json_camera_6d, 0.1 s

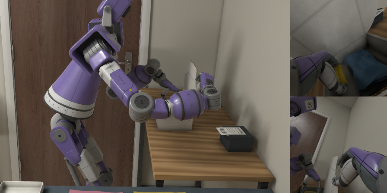R 235 -53 1671, -26 19 95, 30 -92 27, 42, tips 15 18 124, 21 75 125, 4 75 125, -12 76 121. L 133 38 1946, -6 94 34, -99 -2 -10, 65, tips 15 -9 124, 21 -88 125, 4 -90 125, -12 -90 122. Base. Camera 748, 6 -94 -33
{"right": {"position": [0.235, -0.053, 1.671], "rotation": [-0.917, -0.355, -0.185, 0.301, -0.916, 0.265], "gripper": 0.042, "thumb": [0.015, 0.018, 0.124], "index": [0.021, 0.075, 0.125], "middle": [0.004, 0.075, 0.125], "ring": [-0.012, 0.076, 0.121]}, "left": {"position": [0.133, 0.038, 1.946], "rotation": [0.090, 0.342, -0.935, -0.994, -0.021, -0.104], "gripper": 0.065, "thumb": [0.015, -0.009, 0.124], "index": [0.021, -0.088, 0.125], "middle": [0.004, -0.090, 0.125], "ring": [-0.012, -0.090, 0.122]}, "base": [0.000, 0.000, 0.000]}

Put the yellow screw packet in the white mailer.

{"right": {"position": [0.235, -0.053, 1.671], "rotation": [-0.916, -0.355, -0.185, 0.301, -0.916, 0.265], "gripper": 0.042, "thumb": [0.015, 0.018, 0.124], "index": [0.021, 0.075, 0.125], "middle": [0.004, 0.075, 0.125], "ring": [-0.012, 0.076, 0.121]}, "left": {"position": [0.133, 0.043, 1.947], "rotation": [0.089, 0.341, -0.936, -0.995, -0.019, -0.102], "gripper": 0.050, "thumb": [0.015, -0.027, 0.122], "index": [0.021, -0.079, 0.125], "middle": [0.004, -0.084, 0.125], "ring": [-0.012, -0.087, 0.122]}, "base": [0.000, 0.000, 0.000]}
